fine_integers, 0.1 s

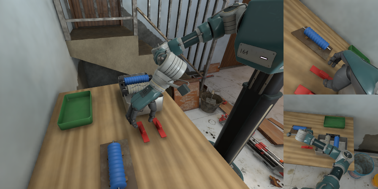R 546 33 68, 2 2 -100, 100 7 2, 45, tips 15 17 125, 24 77 125, 6 77 125, -10 40 66, -21 39 59. Camera 646 363 432, -23 -79 -57, -96 29 -1
54591,3277,6775,-21466,-22933,-399,4451,1498,1744,12476,2396,7690,12540,631,7700,12520,-984,4013,6578,-2109,3876,5939

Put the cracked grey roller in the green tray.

54509,2554,8284,-19472,-24650,-326,5369,1496,1308,12469,2394,8070,12530,648,8156,12518,-993,4014,6553,-2080,3864,5927
